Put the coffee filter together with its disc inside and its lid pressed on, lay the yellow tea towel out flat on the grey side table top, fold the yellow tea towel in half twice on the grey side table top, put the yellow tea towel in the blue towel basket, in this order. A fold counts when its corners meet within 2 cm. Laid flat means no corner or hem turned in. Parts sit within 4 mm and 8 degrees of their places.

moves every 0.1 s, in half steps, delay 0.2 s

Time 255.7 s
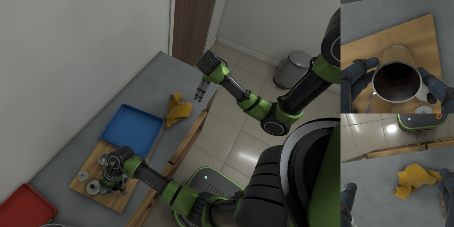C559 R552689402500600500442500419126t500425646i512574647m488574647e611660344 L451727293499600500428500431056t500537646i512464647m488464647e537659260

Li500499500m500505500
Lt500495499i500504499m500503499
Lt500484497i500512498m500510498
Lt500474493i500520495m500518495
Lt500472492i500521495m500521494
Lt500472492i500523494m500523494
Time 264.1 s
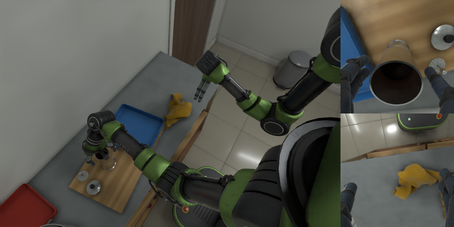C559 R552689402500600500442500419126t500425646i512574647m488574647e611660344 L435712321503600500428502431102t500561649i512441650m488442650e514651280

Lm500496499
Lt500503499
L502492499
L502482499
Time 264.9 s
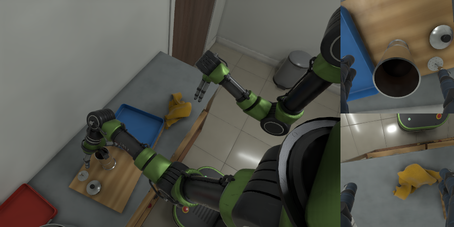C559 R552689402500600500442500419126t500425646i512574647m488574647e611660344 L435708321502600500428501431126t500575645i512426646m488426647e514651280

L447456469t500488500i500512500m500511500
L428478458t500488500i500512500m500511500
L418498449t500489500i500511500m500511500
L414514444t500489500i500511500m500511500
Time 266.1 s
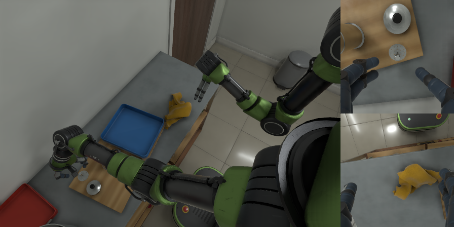C559 R552689402500600500442500419126t500425646i512574647m488574647e611660344 L407716305500600500428500431055t500536646i512465647m488464647e496643280

L502518499t500487497i500510498m500510498
Lt500497499i500502499m500503499
Lt500490498i500508499m500508499
Lt500503501i500499501m500500501
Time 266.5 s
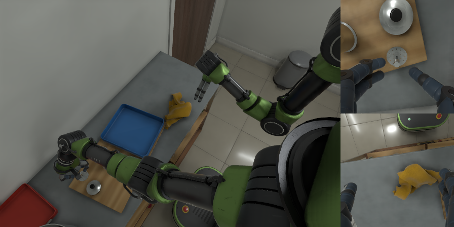C559 R552689402500600500442500419126t500425646i512574647m488574647e611660344 L407723305500600500428500431033t500524644i512475646m488474646e494641281

hold
hold
L502502499t500501501i500499500m500500501
L502506499t500498500i500502500m500502500
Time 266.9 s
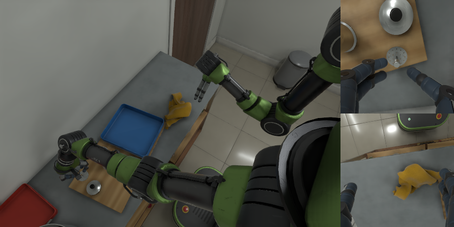C559 R552689402500600500442500419126t500425646i512574647m488574647e611660344 L407723305499600500428499431032t500525645i512476646m488476646e494641281

L499514498t500496499i500503499m500503499
L499520498t500497500i500503500m500504500
L499524498t500497499m500503499
L499524498t500491497i500506498m500508498
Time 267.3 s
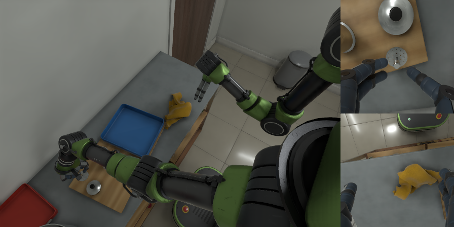C559 R552689402500600500442500419126t500425646i512574647m488574647e611660344 L407725305499600500428499431028t500523645i512477646m488478646e493641281

L500520500t500500501i500500501m500501500
L500516500t500495499i500504499m500504499
Lt500503502i500500501m500498501
Lt500497500i500503500m500502500
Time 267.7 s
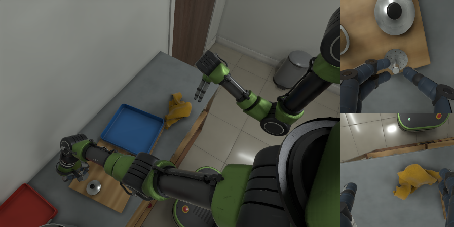C559 R552689402500600500442500419126t500425646i512574647m488574647e611660344 L407729305499600500428499431020t500519644i512480646m488482646e491638282

Lt500503501i500498501m500498501
Lt500502501i500500501
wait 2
Lt500495500i500506500m500504500
hold
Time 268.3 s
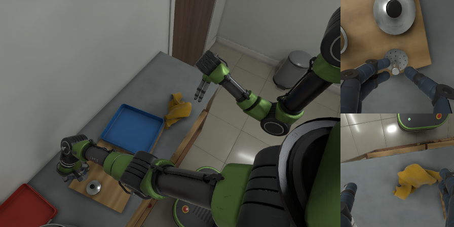C559 R552689402500600500442500419126t500425646i512574647m488574647e611660344 L406730305499600500428499431022t500520646i512481647m488481646e490637283

Lt500495500i500506500m500505500
Lt500495500i500506500m500505500
Lt500495500i500506500m500504500
Lt500495500i500506499m500505500
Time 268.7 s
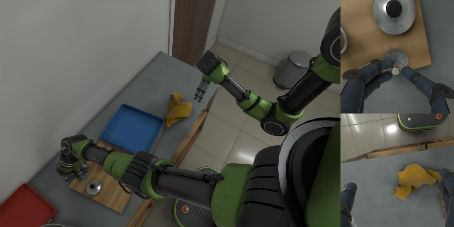C559 R552689402500600500442500419126t500425646i512574647m488574647e611660344 L406730305499600500428499431012t500515646i512487647m488485646e490637283

Lt500497500i500507499m500505500
Lt500501500i500501499m500505500
Lt500496498i500502499m500501499
Lt500492497i500503498m500503498
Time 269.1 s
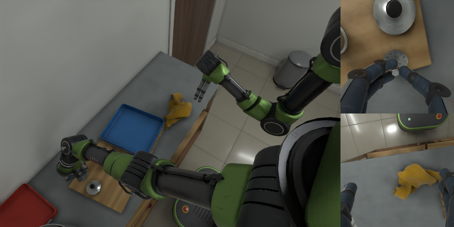C559 R552689402500600500442500419126t500425646i512574647m488574647e611660344 L406730305499600500428499431003t500511646i512492647m488490647e490637283

Lt500492497m500502498
Lt500495498
Li500503499
hold
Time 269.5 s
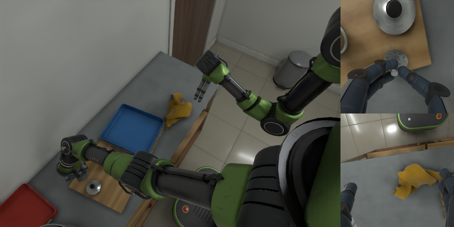C559 R552689402500600500442500419126t500425646i512574647m488574647e611660344 L406730305499600500428499431001t500509645i512493646m488489646e490637283

hold
L503492501
L503484501
L503462501
L504442500
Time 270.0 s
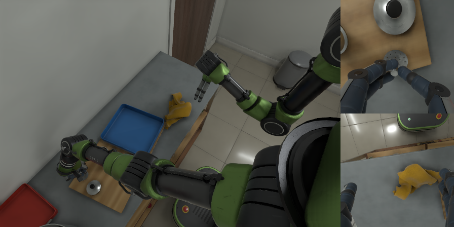C559 R552689402500600500442500419126t500425646i512574647m488574647e611660344 L406730305499600500428499431001t500509645i512493646m488489646e490637283

L507422501i500503499
L512412501
L512406503t500496498m500504498
L515404504t500495498i500504499
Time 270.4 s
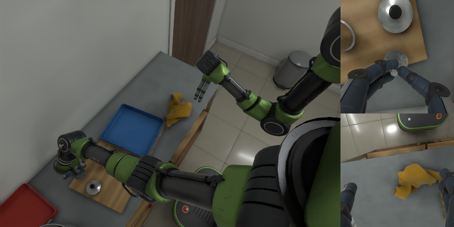C559 R552689402500600500442500419126t500425646i512574647m488574647e611660344 L407722306499600500428499431001t500509645i512493646m488489646e494641281

L519406507m500505499
L522406510
L531414515
L542424521
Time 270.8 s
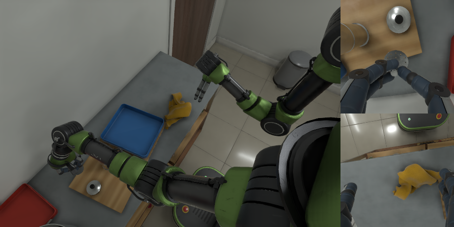C559 R552689402500600500442500419126t500425646i512574647m488574647e611660344 L409706307499600500428499431000t500509645i512494646m488489646e499645279

L556436527
L568450533
L576466538
L580480541
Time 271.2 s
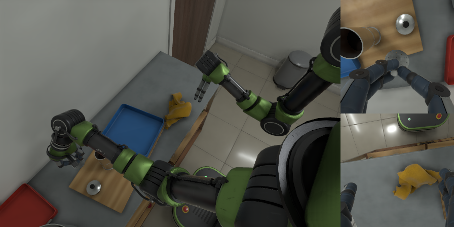C559 R552689402500600500442500419126t500425646i512574647m488574647e611660344 L415692310499600500428499431000t500509645i512494646m488489647e503647279

L577494540
L568504535
L548510524
L528510514
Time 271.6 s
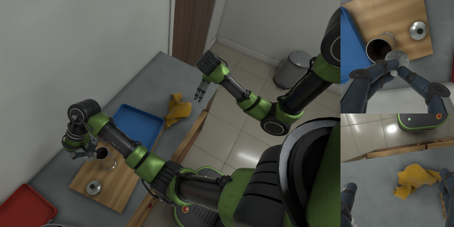C559 R552689402500600500442500419126t500425646i512574647m488574647e611660344 L428688317499600500428499431000t500509645i512494646m488489647e510650280

L513506505
hold
hold
hold
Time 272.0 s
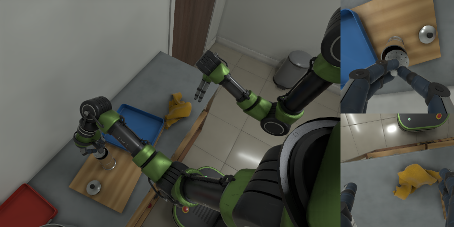C559 R552689402500600500442500419126t500425646i512574647m488574647e611660344 L434690320499600500428499431000t500509645i512494646m488489647e514651280

L502502499504500498500
L501504497505500498500
L501506497508500499500
L501508497512500497500
L503510497514500496500
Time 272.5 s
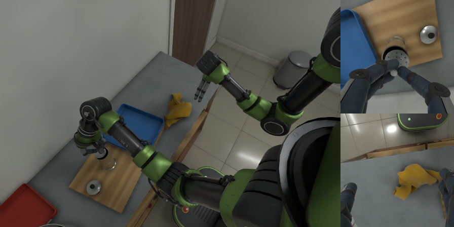C559 R552689402500600500442500419126t500425646i512574647m488574647e611660344 L435690320500600501428501431000t500509645i512494646m488489647e514651280

L504510498514500496500
L504506498510500498500
L504504498508500499500
hold
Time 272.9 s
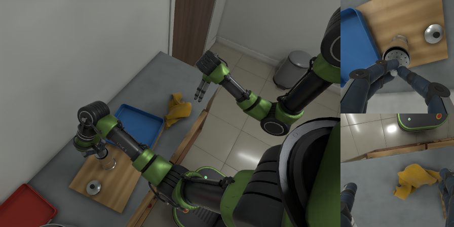C559 R552689402500600500442500419126t500425646i512574647m488574647e611660344 L435692320502600508428507431000t500509645i512494646m488489647e514652278

hold
hold
L501502497
L501506497
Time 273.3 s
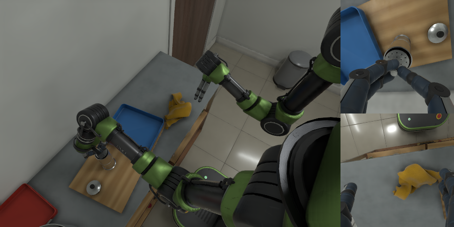C559 R552689402500600500442500419126t500425646i512574647m488574647e611660344 L435693320503599512428510431000t500509645i512494646m488489647e515653277

L504512498
L504516498
L504518498
L504518498
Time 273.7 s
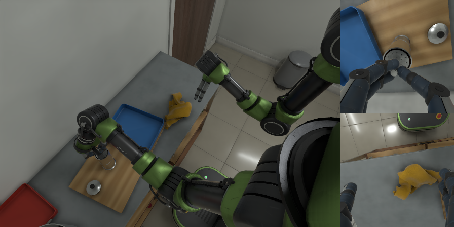C559 R552689402500600500442500419126t500425646i512574647m488574647e611660344 L435694320503599512428510431000t500509645i512495646m488489647e515653276

L504518498
L504520498
L502518499
L502516499
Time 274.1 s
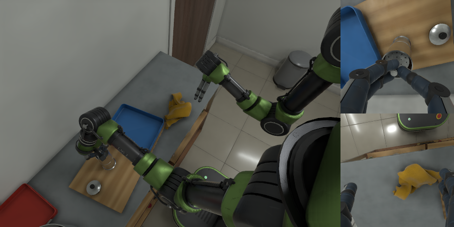C559 R552689402500600500442500419126t500425646i512574647m488574647e611660344 L435698320503599511428510431000t500509645i512495646m488489647e516653276

L502516499
L502516499
L500514500
L501512502
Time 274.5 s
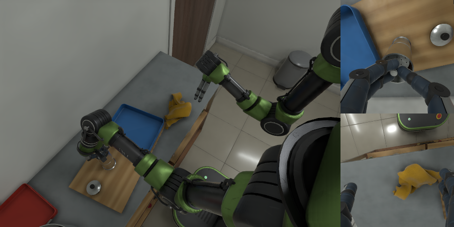C559 R552689402500600500442500419126t500425646i512574647m488574647e611660344 L435701320503599511428510431000t500509645i512495646m488489647e516653276

hold
hold
hold
hold
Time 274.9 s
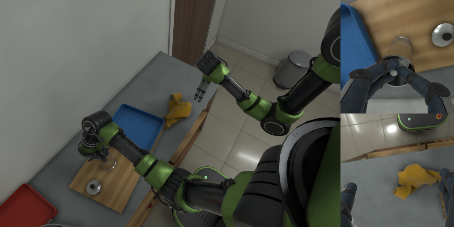C559 R552689402500600500442500419126t500425646i512574647m488574647e611660344 L435703320503599512428510431000t500508645i512495646m488489647e516653276

hold
Lt500499500i500499500m500502499
Lt500504500i500494500m500499499
Lt500505501i500493501m500498500
Lt500505501i500493501
Lt500505501i500494501m500499500
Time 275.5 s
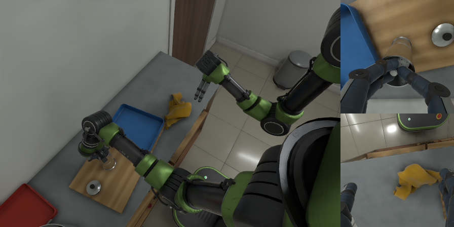C559 R552689402500600500442500419126t500425646i512574647m488574647e611660344 L435703320503599512428510431001t500509645i512493646m488489647e516653276

L501500497t500505501i500494501
Lt500505501i500494501
hold
Lt500505502i500494502
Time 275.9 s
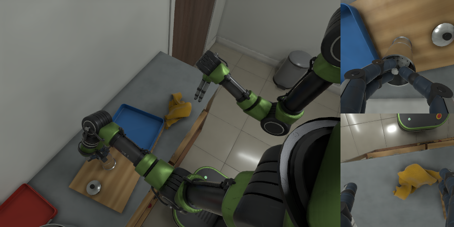C559 R552689402500600500442500419126t500425646i512574647m488574647e611660344 L435703320503599512428510431006t500512645i512490646m488488647e516653276

Lt500505502i500494502
hold
Lt500506502i500493502
L501500497
L501496497t500508502i500491502m500498500
L500484496498500501500t500509502i500489502m500497500
L499470494495500502500m500498500
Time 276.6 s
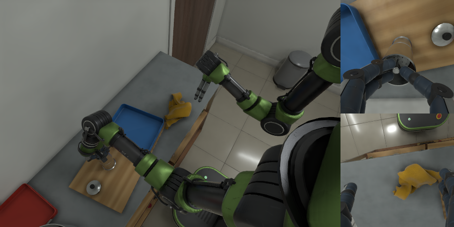C559 R552689402500600500442500419126t500425646i512574647m488574647e611660344 L435703320503599512428510431008t500513645i512489646m488488646e516653276

L498460490488500503500t500517500i500482501m500490500
L493454485485500505500t500521499i500481500m500485500
L493462484485500505500t500511499i500492499m500488500
L496474486486500504500t500501499i500500499
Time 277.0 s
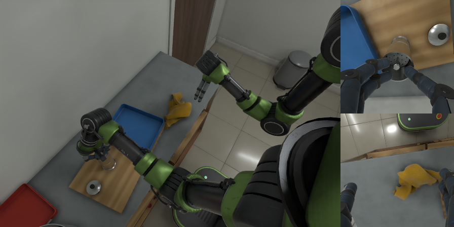C559 R552689402500600500442500419126t500425646i512574647m488574647e611660344 L435699319502600509428507431024t500522647i512478647m488484646e516653276

L499486492t500495500i500504500
L500492496i500503500
hold
Lt500499500
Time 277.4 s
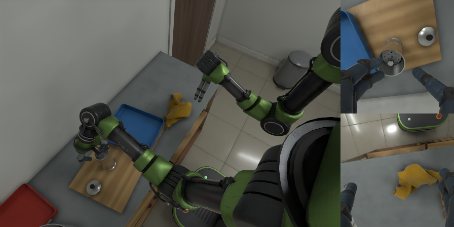C559 R552689402500600500442500419126t500425646i512574647m488574647e611660344 L434694317499600501428500431043t500532645i512470647m488472647e515652278

hold
hold
L499500492
L494504483
L486510458
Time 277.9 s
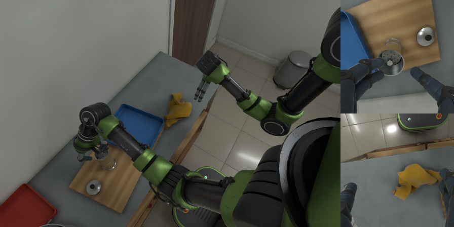C559 R552689402500600500442500419126t500425646i512574647m488574647e611660344 L434693317499600500428500431041t500530646i512472647m488472647e515652278

L475516434
L468524414
L466532405
L467550412
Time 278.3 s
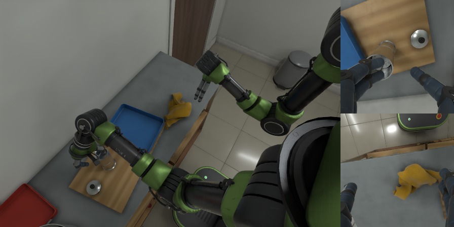C559 R552689402500600500442500419126t500425646i512574647m488574647e611660344 L430695309500600500428500431041t500530646i512472647m488472647e515653276

L471568425t500499500i500501500m500501500
L477588444
L482600460m500501500
L489600476t500496499i500503499m500503499
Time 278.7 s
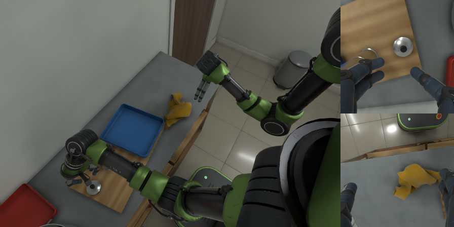C559 R552689402500600500442500419126t500425646i512574647m488574647e611660344 L425705295500600500428500431040t500529646i512472647m488472647e515654270

L498592490t500499500i500501500m500500501
L501568497t500496499i500503499m500502499
L503542501t500500501i500500501m500500501
L501518502
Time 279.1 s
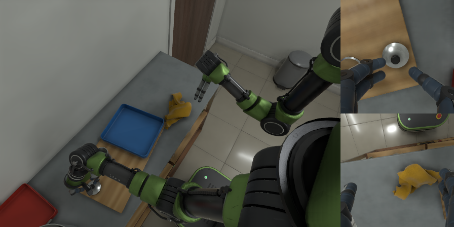C559 R552689402500600500442500419126t500425646i512574647m488574647e611660344 L423722291500600500428500431036t500527645i512474646m488474647e514654269

Lt500501500
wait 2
L502502499i500501499m500501499
L502508499m500502499
L503514501t500497499i500504499m500504499
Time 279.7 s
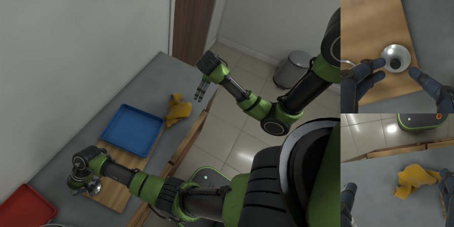C559 R552689402500600500442500419126t500425646i512574647m488574647e611660344 L423726292499600500428500431036t500527645i512474647m488474647e513653269

L504518500t500497500i500503500m500502500
L504520500t500498500i500501500
L504522500t500496499i500503499m500503499
L502520499t500500501i500501500m500501500
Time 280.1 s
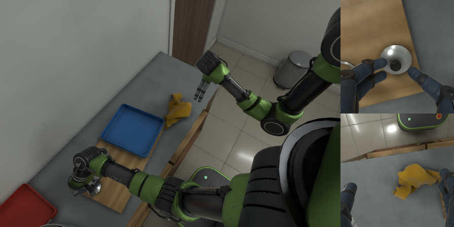C559 R552689402500600500442500419126t500425646i512574647m488574647e611660344 L423728292499600500428500431031t500525645i512476646m488477646e513653270

L502514499t500497500i500503500m500503500
L502508499t500501501i500499501m500500501
Lt500496499i500503500m500503500
L502500499t500501500i500499500m500499500
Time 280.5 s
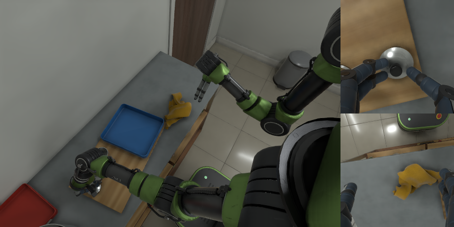C559 R552689402500600500442500419126t500425646i512574647m488574647e611660344 L423731292500600500428500431028t500523645i512478646m488478646e512653270

hold
hold
Lt500496500i500504500m500504500
Lt500496500
hold
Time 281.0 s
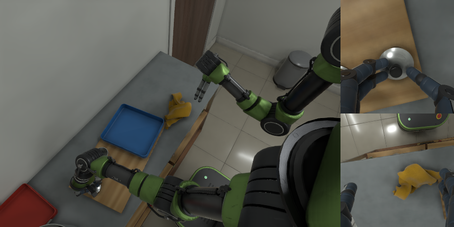C559 R552689402500600500442500419126t500425646i512574647m488574647e611660344 L423732292499600500428500431028t500523645i512478646m488478646e512653270

Lt500496500i500504500m500505500
Li500504500
Lt500496500i500504500m500505500
Lt500496500i500504500m500505500
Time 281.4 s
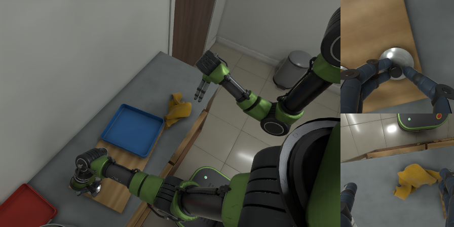C559 R552689402500600500442500419126t500425646i512574647m488574647e611660344 L423732292499600500428500431017t500518645i512483646m488484646e512653270

Lt500499500i500504500m500505500
Lt500498499i500502499m500502499
Lt500492497i500506498m500506497
Lt500486494i500509496m500510496
Lt500485493i500510495m500511495
Lt500485494i500511496m500511496
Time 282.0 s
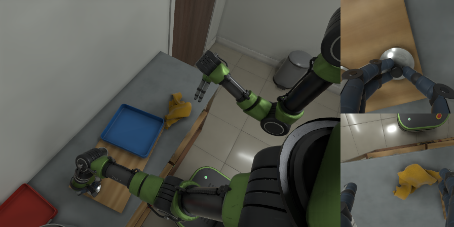C559 R552689402500600500442500419126t500425646i512574647m488574647e611660344 L423732292499600500428500431012t500516645i512487646m488487646e512653270

Lt500486494
hold
L502494499i500512495
L502486499
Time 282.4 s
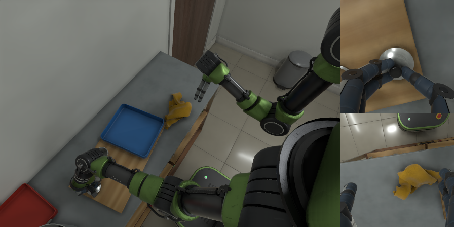C559 R552689402500600500442500419126t500425646i512574647m488574647e611660344 L423732292499600500428500431009t500513644i512487646m488488646e512653270

L502464499
L502440499
L504420500
L507408501
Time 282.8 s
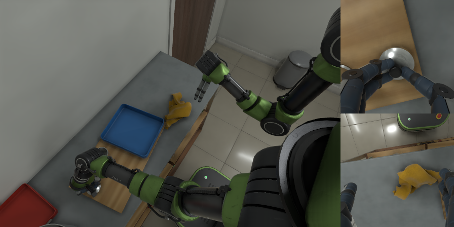C559 R552689402500600500442500419126t500425646i512574647m488574647e611660344 L423730292499600500428500431009t500513644i512487646m488488646e512653270

L508406507
L508406514
L506406519
L509408520
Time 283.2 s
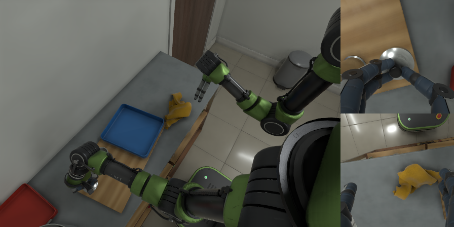C559 R552689402500600500442500419126t500425646i512574647m488574647e611660344 L424715292499600500428499431009t500513644i512487646m488488646e515654269

L510414528
L515422537
L520436555
L524450568
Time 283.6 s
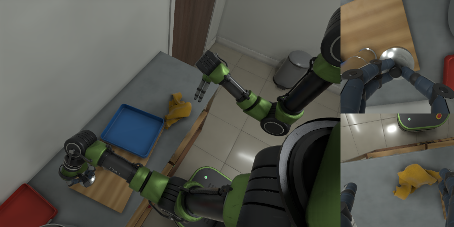C559 R552689402500600500442500419126t500425646i512574647m488574647e611660344 L425700296499600500428499431009t500513644i512487646m488488646e515654270

L529466579
L534478581
L536494576t500487495m500512495
L534504566
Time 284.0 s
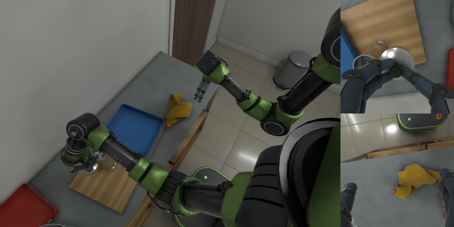C559 R552689402500600500442500419126t500425646i512574647m488574647e611660344 L428691307499600500428499431009t500513644i512487646m488488646e513653275

L525510546
L516508526
L509506511
hold
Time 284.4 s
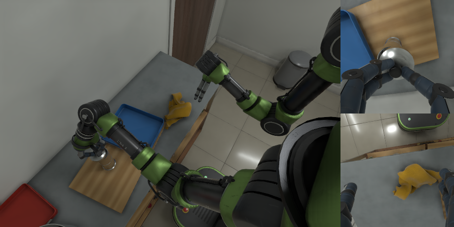C559 R552689402500600500442500419126t500425646i512574647m488574647e611660344 L434691318499600500428499431009t500513644i512487646m488488646e514652279

hold
hold
L502500499502500499500
L502502499504500498500
L501506497505500498500
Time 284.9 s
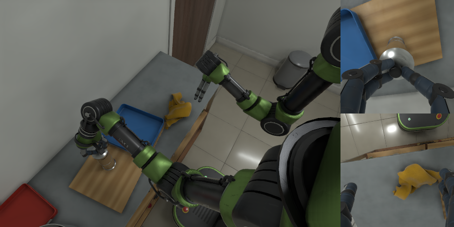C559 R552689402500600500442500419126t500425646i512574647m488574647e611660344 L435692320499600500428500431009t500513644i512487646m488488646e514652280

L503510497505500498500
L503510497505500498500
L502508499
L502504499504500498500
